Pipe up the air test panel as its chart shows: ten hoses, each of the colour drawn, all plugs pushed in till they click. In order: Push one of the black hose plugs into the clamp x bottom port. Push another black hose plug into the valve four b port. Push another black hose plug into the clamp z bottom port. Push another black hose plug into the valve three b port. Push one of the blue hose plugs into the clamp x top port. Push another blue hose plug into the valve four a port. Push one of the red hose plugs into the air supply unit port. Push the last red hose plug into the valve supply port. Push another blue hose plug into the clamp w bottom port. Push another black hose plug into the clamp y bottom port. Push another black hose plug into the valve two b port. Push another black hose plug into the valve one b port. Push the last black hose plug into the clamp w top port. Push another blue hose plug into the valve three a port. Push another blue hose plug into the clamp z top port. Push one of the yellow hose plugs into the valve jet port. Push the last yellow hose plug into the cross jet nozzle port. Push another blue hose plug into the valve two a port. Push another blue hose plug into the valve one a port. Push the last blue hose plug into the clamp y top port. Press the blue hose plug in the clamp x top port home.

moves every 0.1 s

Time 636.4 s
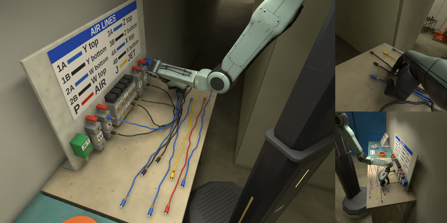C541 R518680515497590544600502502010t522536629i523577631m508552589r486549579e558613434

R500513540500502500500
R499515534500502500500
R499515520
R500515508
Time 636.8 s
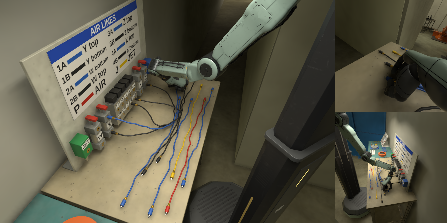C541 R517687527498590544600502500010t522536629i523577631m508552589r486549579e549605446

R500513502
R500509501
R500505500
hold
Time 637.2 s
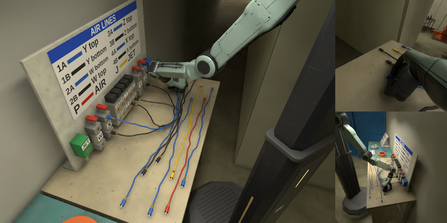C541 R517690528498590544600502500009t522536628i524577630m508552589r486549579e547604448

hold
hold
Rt500502501i500497501
Rt500504500i500496500
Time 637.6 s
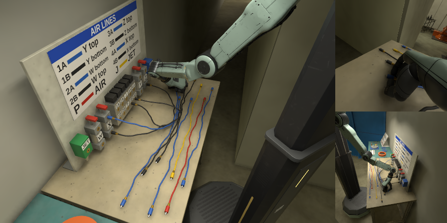C541 R517690528498590544600502500009t522536628i524576630m508552589r486549579e547604448

Ri500496500
Ri501496500
Rt500502500i501496501
Ri500496501
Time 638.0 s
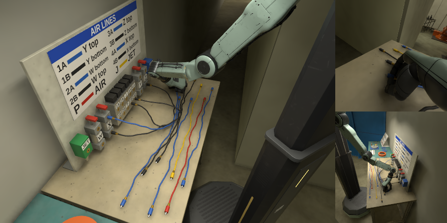C541 R517690528498590544600502500002t523540628i525570630m508552589r486549579e547604448

Rt500498501i500501501
Rt501506497i501493496m500500498r500500498
R501501499t502515492i503486491m500500496r500500496
R501499499t502521489i503481488
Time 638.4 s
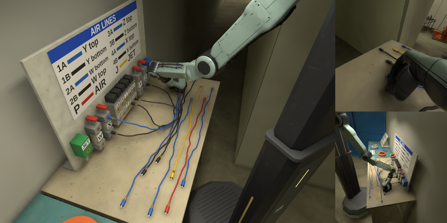C541 R517690528498590544600502500000t523542627i526568629m508552586r486549577e547604448

R500497500i503482490m500500496r500500497
Rt502515493i501486493m500500496r500500497
Rt501511495i500489495m500500496r500500497
Rt501508496i500492496m500500496r500501497
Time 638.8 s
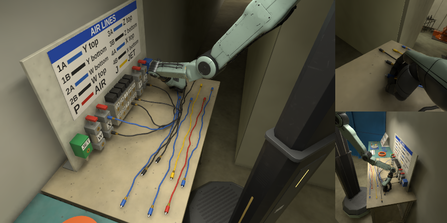C541 R517690528498590544600502500000t522542628i525568630m508552582r486549573e548604448

Rm500500496r500501497
Rt502509496m500500496r500501497
hold
Rm500501498r500501497
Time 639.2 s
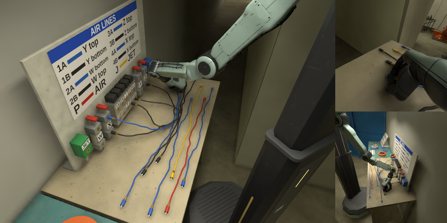C541 R517690528498590544600502500000t522542628i525568630m508552577r486550569e548604448

R500493499
R498482499500499500500
R494475494500495500500
R491475486499489500500t502511494i502490494m500501499r500501500
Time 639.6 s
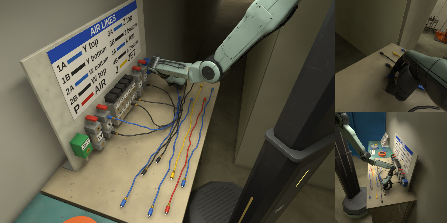C541 R515681526495590543600503505000t522542628i525568630m508554576r486551567e551607444

R489477480499486499500t502514493i503487493
R487481476499484499500t502516491i503485491
R485486474499482499500t503519490i503483489
R485489475499482499500t503521488i501481488
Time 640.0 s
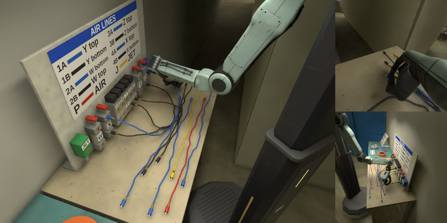C541 R509674515486591539595502530000t521542628i525567630m508554575r486552568e560613433

R485490475498482499500
R486489475498482499500
R486488474499482499500
R484489474499482499500
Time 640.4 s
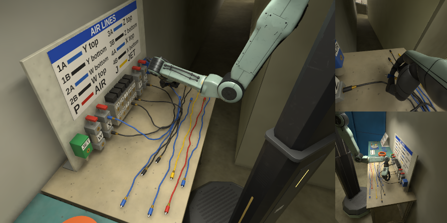C541 R502668503478592532583501555000t521542628i525567630m508554575r486552568e567617425

R483489474499482498500
R482488475499482498500
R482488476498482499500t504519490i503483489
R482489478498482499500t504520489i503481488
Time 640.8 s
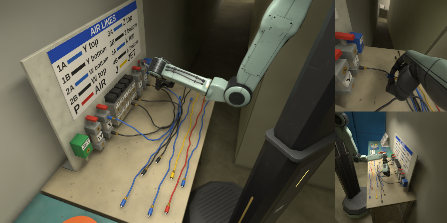C541 R495664492473593525568500574000t521542628i525567630m508554575r486552568e572618420

R483490478499482499500t504521488
R482490477499482499500t504520489
R480492477499483498500t503516491i503485490r500500499
R475498480499483499500t502513494i501488493m500500499r500501499
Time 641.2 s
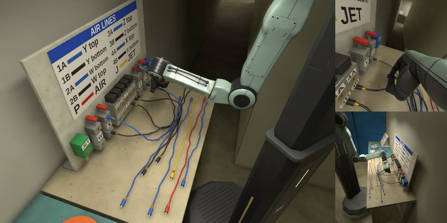C541 R486659480470594515542499591000t522542628i525568630m508554575r486552567e575619417

R471503485499485499500t502508496i502492496
R473509493500491499500t502510495i502490495
R479511500500496500500t502513494i502488493m500500501
R490507502t503515492i503486491r500499501
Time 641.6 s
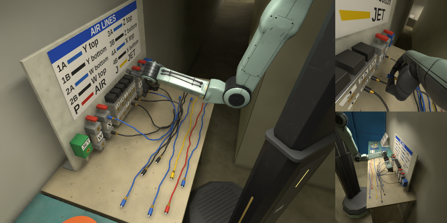C541 R475663477470595511530499595000t522542628i525568630m508554575r486553567e570618418

R498502501t503517491i504484490
Rt502515492i503486491
Rt502511495i502490494m500500499r500501499
Rt502509496i502492495
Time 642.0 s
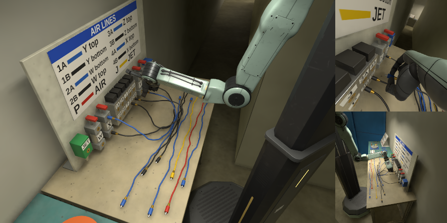C541 R475663477470595511531499595000t522542628i525568630m508554575r486552567e570618418

Rt501509496
Rr500499500
hold
hold
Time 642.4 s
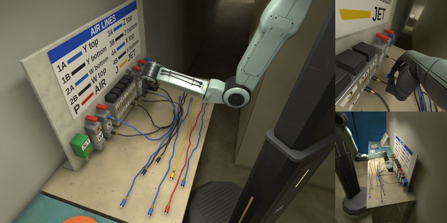C541 R475663477470595511531499595000t521542628i525568630m508554575r486552567e570618418

hold
hold
hold
R491499503500503501500
R483499506500506501500
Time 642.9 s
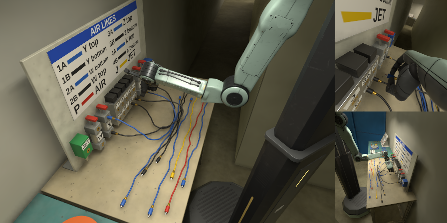C541 R473663478469594512534499594000t521542628i525568630m508554575r486552567e568617419

R481499507500506500500t502510495i501490494m500500501r500500501
R483498506500505500500t502509496i501491495
R487498504
R492499502
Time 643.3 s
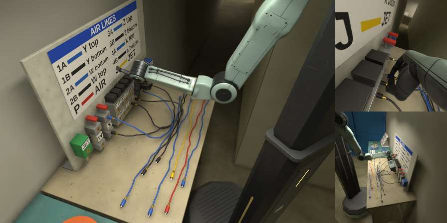C541 R466663481470594513539499592000t522542628i525568630m508554576r486552568e558615421

R494500502
R494500503
R495500502
Rt502510495i502490494
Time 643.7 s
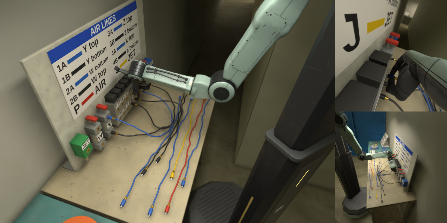C541 R464663481470594513539499592000t521542628i525568630m508554576r486552568e556614422

Rt503512494i503488493
Rt503514493i503486492
Rt504516491i503484490
Rt504518490i501482488
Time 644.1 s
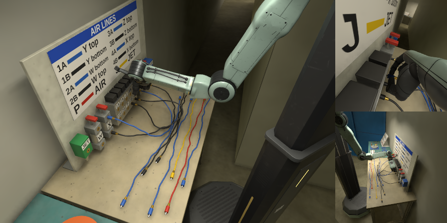C541 R464663481470594513539500592000t521542628i526568630m508554576r486552568e556614422

Rt504520488i501481487
Rt504521488i504481487
hold
hold
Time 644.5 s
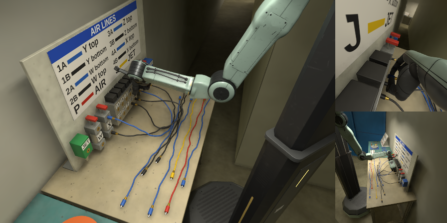C541 R464663481470594513539500592000t521542628i525567630m508554576r486552568e556614422

R499499501501501501500
R497499502500503500500
R494499503500505499500
R491499504500506499500
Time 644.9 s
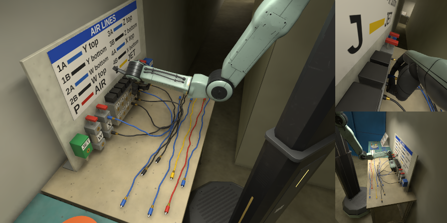C541 R463663481471595515544499590000t519542628i525568630m508554576r486552568e554613422

R490499504500505500500
R491499504500503500500
hold
hold
hold
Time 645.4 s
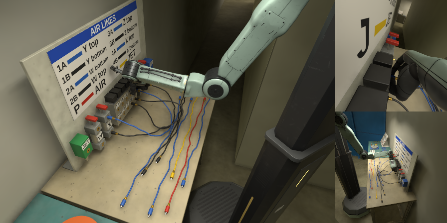C541 R462663482472595516547499588000t519543628i525568630m508554576r486552568e550612423

R497499502t506516492i503485491
R499499501t502505497i501494497
R500500501t500499500i501500500
Ri501501500
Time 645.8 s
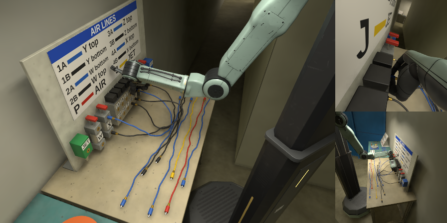C541 R462663482472595516547499588001t518541628i525568630m508554576r486552568e551612423

Rt500499500
Ri499501500
Rt500497500i499503500
Rt502493501i499509500m500499504r500499503
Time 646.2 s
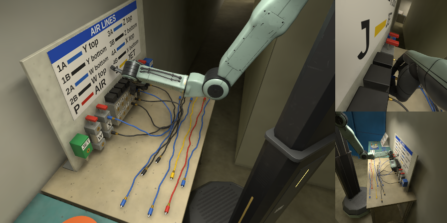C541 R462663482472595516547499588003t518540628i525570630m508554576r486552568e550612423

R500500500t503493501i498509500m500498508r500499506
Rt503497501i499505500m500498509r500499506
R503494499t503500500m500499508r500499507
R508484499500501500500i500499500m500500506r500499506
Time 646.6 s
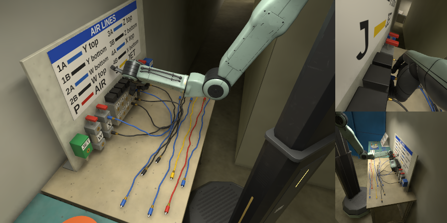C541 R462662482472595516547499588011t521535629i523578630m508552585r486550575e551612423

R518480499500505501500r500498505
R533484499500510501500t500501500
R544494500500514501500
R549504501500516502500
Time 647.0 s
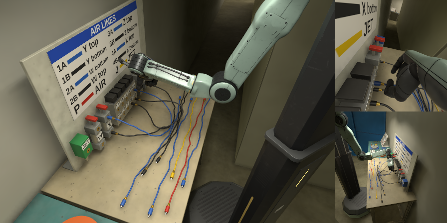C541 R473655482472594519556500583010t522535628i523577631m508552589r486548580e559615421

R549511501501517501500
R547514500501517501500
R546515499501518501500
R548516499501518501500
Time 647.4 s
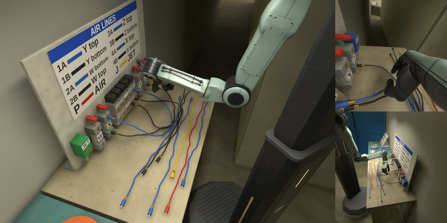C541 R496661483476593528577501563010t522536629i523577631m508552589r486548580e571618419

R549516500501518501500
R550515500502518501500
R549515500502518500500
R547516498501517500500
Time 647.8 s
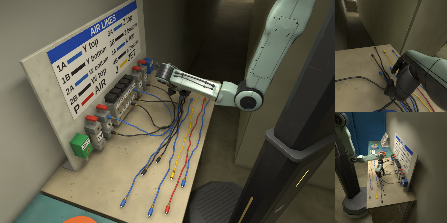C541 R519667483482592536592502540010t522536629i523577631m508552589r486548580e583620415

R545515498501517501500
R545514499502518501500
R546513499502518500500
R548512500502517500500
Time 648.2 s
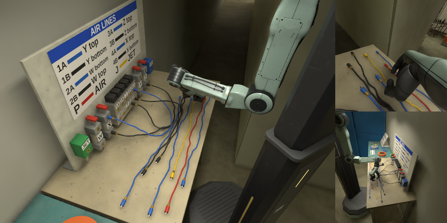C541 R540674483491591541599503515010t522536629i523577631m508552589r486548580e592620412

R543511500502515500500
R535511499501513499500
R522509499501509499500
R509504499
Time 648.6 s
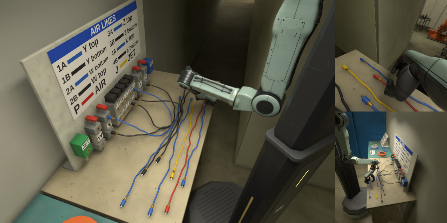C541 R555678483498590544600503497010t522536629i523577631m508552589r486548580e597619408

hold
hold
hold
hold
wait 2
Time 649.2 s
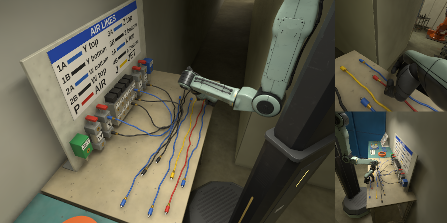C541 R556678483499589545600503495010t522536629i523577631m508552589r486548580e597619408

R498503510500503501500
R497506520500506503500
R497510528500508504500
R497512531500508504500
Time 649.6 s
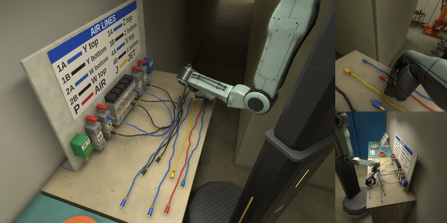C541 R555682493500590545599508486010t522536629i523577631m508552589r486548580e591620412

R498514522500506503500
R500514510
R500512503501501501500
R498508501
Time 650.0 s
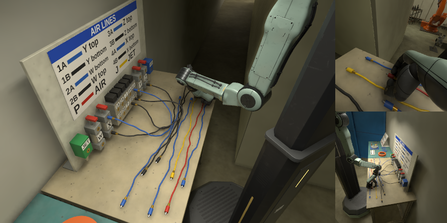C541 R554688498499589545598510481010t522536629i523577631m508552589r486548580e586620416

R498507500500500500500
R498507500
hold
hold
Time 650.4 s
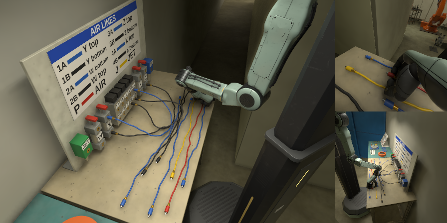C541 R554689498500589545598509481010t522536629i523577630m508552589r486548580e585620417

hold
Rt500501500i500499500
Rt500504500i500496500
hold
Rt500503500i500496500
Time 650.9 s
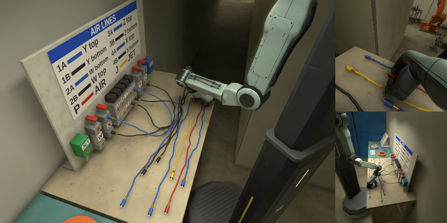C541 R554689498500589545598509481007t522538629i524576630m508552589r486548580e585620417

Rt500502500i500496501
Ri500496501
Rt500501500i501496500
Rt500503500i501495500
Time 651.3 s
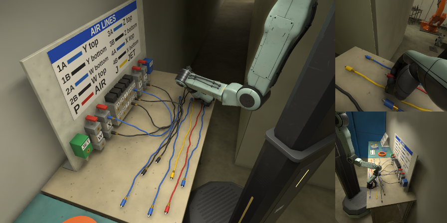C541 R554689497500589545598509481002t522541629i524572631m508552589r486548580e585620417

Rt500503500i501495500
Rt500504500i500495500
Rt500503498i500496498
Rt500504498i500495498m500500498r500501498
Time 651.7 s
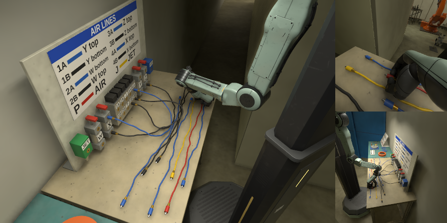C541 R554689498500589545598510481000t522542629i524569631m508552589r486548580e585620417

Rt501505497i501495497m500500497r500501497
Ri501494497m500500497r500500497
Rt501506497m500500497r500500497
hold
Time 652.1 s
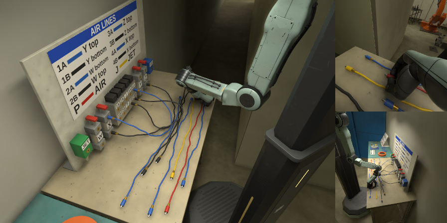C541 R554689498500589545598510481000t522542628i524569631m508552585r486549576e585620417

Rt501507497i502492497
R499501500500500500500
R500493501499500498500t501509496i502491496m500500499r500500499
R500488502499500496500
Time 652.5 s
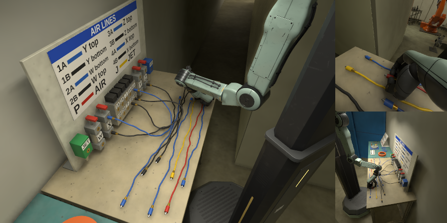C541 R554688498501590544598508481000t522542629i525569631m508552584r486549575e585620417

R500497501499500496500t501510495i501490494m500500498r500501498
R500508499499500496500t501511495i501489494
R500508499m500500497r500501497
Rm500500496r500501497
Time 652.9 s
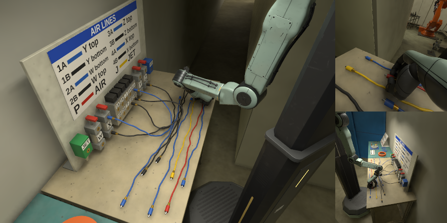C541 R554689498506590543598503481000t522543628i525569632m508552582r486550572e582619419

Rr500501497
Rm500501497r500501497
Rt501508496i501491495
Rt500503499i500497499m500500501r500500501
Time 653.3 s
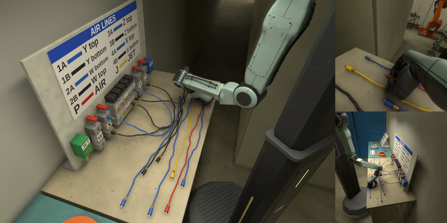C541 R554689498506590543598503481000t522543628i525569632m508553578r486551569e582619419

Rt500499500i501500500
Ri500501500
Rt500499500i500501500
Rt500499500i500502500
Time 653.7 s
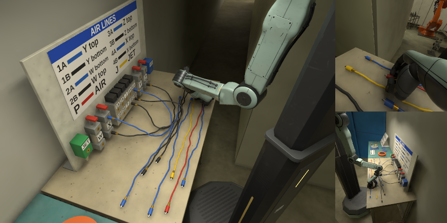C541 R554689498506590543598503481001t522542629i524570632m508553579r486551570e583619419

Rt500497500i500504500
Rt500496500
Rt500497500i499504499m500499503r500499503
Rt500499500i499502499m500499506r500498505
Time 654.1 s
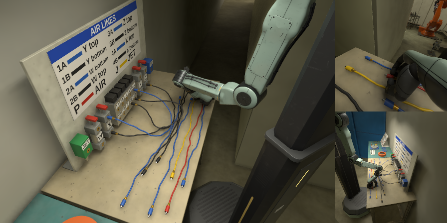C541 R554689498506590543598503481006t522538629i524574632m508552580r486551571e583619419

Ri499500499m500500507r500499506
Rm499501506r500499506
Rm499501504r500499504
R500501500m500500503
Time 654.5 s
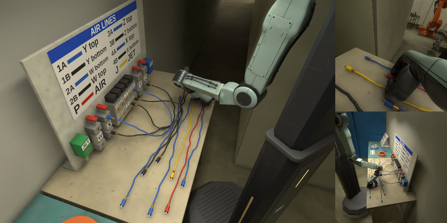C541 R554689498506590543598503481006t522538629i524575631m508552588r486549578e583619419

R500502500r500500501
R500503500m500500501r500500501
R500503501
hold
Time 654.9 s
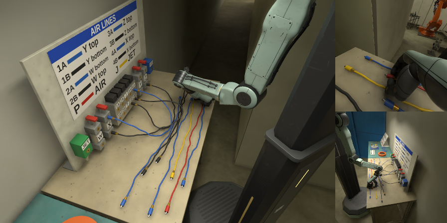C541 R554690498506590543598502481006t522538629i524574630m508552589r486548580e582619419

R499502501
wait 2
Rt500501500i500499500
Rt500504500i500495500
Rt500504500
Rt500504500
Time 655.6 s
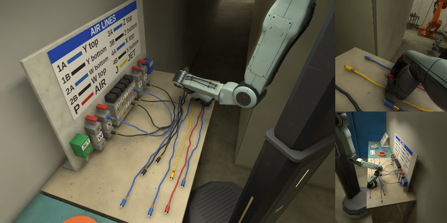C541 R554690498506590543598502481002t522541629i524572630m508552589r486548580e582619419

Rt500503500i500495500
Rt501502498i501496498
Rt502511494i503488494m500500497r500500497
Rt503520488i504480488m500500496r500500496
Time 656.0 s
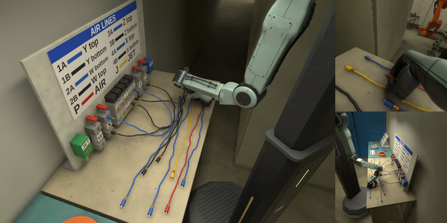C541 R554690498506590543598502481000t522543628i525570630m508552589r486548579e582619419

Rt503521488i504479488
Rm500500496r500500497
Rt503522488i504479487m500500496r500500497
Rm500500496r500500497
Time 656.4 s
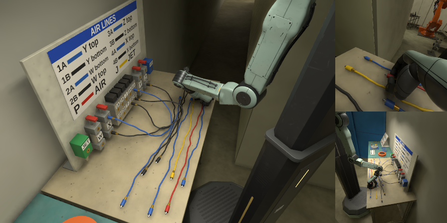C541 R554690498506590543598502481000t522543628i524569630m508552583r486549574e582619419

Rt503522487m500500496r500501497
R499501500m500500496r500501497
R499491501500499501500
R497480502500497501500i505478486m500501497r500501497
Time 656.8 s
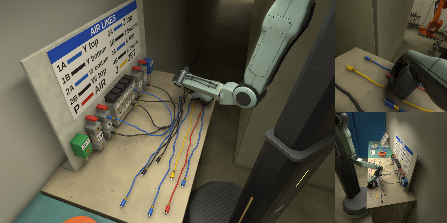C541 R554688498505590543598503482000t522544628i524569631m508552578r486550571e583619419

R491475507500492500500t503521488i504480487r500501497
R483475513499487499500i504479487m500501498
R479481516499484499500i504480487r500502498
R478488516499483500500t502517491i503483490m500501498
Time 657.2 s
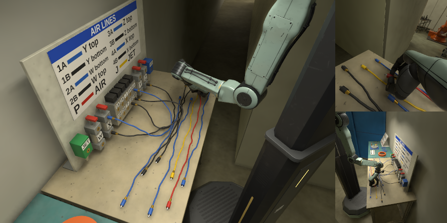C541 R547678502498591542600502500000t522544629i525569631m508554576r486551568e582619419

R479490517499483500500t502515492i502485491
R479490518499483500500t501511495i502488494
R479491517499483500500t502511494
R480492516499483499500t502514493i503486492m500500501
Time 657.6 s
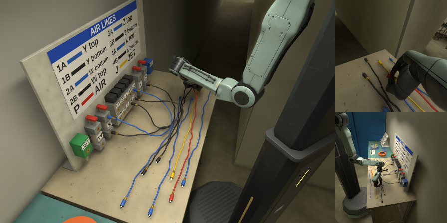C541 R537674510488592538597502526000t522543629i524569631m508554574r486552567e580619420

R480491515500483499500t502516491i503484490
R479490514500483500500t503518490i504482489
R481490514499483500500t503520488i502480487
R483491515499483499500t503523486i501478485
